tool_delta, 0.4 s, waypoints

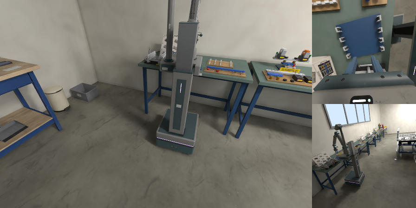R 389 377 1637, 0 100 0, -39 0 -92, 42. Base. Camera 569, 0 57 82, 100 0 0

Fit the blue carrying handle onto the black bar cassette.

R656508500500501500500 B500500500
